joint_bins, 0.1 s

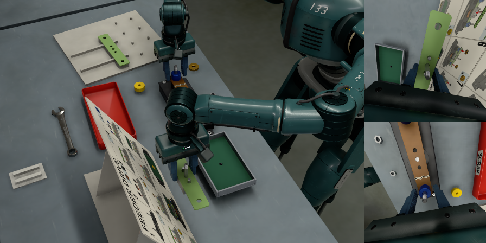R joints 102 52 -112 119 -89 76 -21, 391 -208 84, -1 0 -100, 100 -8 -1, 42. L joints 98 32 -98 70 -81 89 -57, 571 207 157, 0 -1 -100, 100 -8 0, 36. Torso joints 406. Base. Camera 933 973 1128, -31 -65 -69, -90 44 -2

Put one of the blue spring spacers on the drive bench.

128 128 128 128 128 128 128 97 128 129 128 125 128 128 125 60 128 128 128 128
